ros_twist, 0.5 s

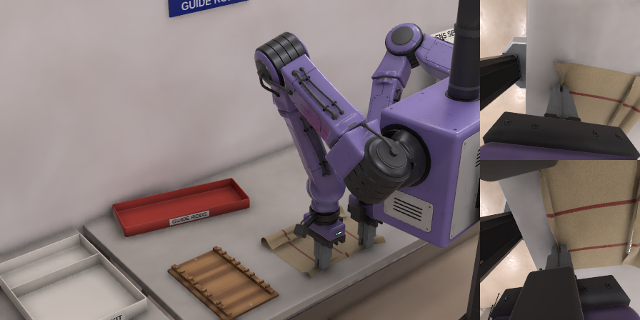R 268 -26 814, 0 0 -100, 99 -14 0, 5. L 289 116 813, 0 0 -100, 99 -14 0, 4. Base. Camera -582 1209 1815, 64 -61 -46, -70 -72 -2

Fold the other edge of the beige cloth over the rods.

right_twist: {linear: {x: 0.006, y: 0.000, z: 0.001}, angular: {x: 0.00, y: 0.00, z: 0.00}}
right_gripper: {position: 0.007}
left_twist: {linear: {x: 0.006, y: -0.001, z: 0.001}, angular: {x: 0.00, y: 0.00, z: 0.00}}
left_gripper: {position: 0.000}
cmd_vel: {linear: {x: 0.000, y: 0.000}, angular: {z: 0.000}}
